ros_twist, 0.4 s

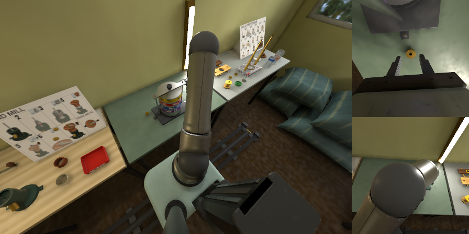R 467 -352 53, 0 1 -100, 100 0 0, 46. Camera -10 110 731, 45 -31 -84, -57 -82 0

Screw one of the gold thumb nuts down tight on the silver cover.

twist: {linear: {x: 0.000, y: 0.000, z: -0.021}, angular: {x: 0.00, y: 0.00, z: 0.00}}
gripper: {position: 0.046}
